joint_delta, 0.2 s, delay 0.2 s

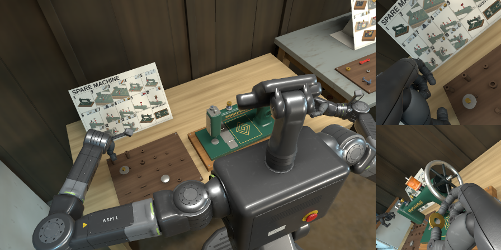R joints -20 44 32 94 138 -76 3, 322 -374 188, -6 100 0, 100 6 0, 13, tips 16 27 106, 17 66 108, 7 45 62, -10 43 56, -22 41 51. L joints 89 85 -89 114 69 -56 35, 453 403 181, 0 0 -100, -100 1 0, 27, tips 16 -18 106, 16 -76 107, 6 -43 74, -10 -40 66, -21 -39 60. Torso joints 280. Base. Camera -276 295 1036, 64 -18 -75, -36 -93 -8

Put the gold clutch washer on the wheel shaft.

R627549409381504485489487t499503498i501494497m500499501r500500500l500500500 L500500500500500501500499t500500500i500500500m500500500r500500499l500500499 B500500500
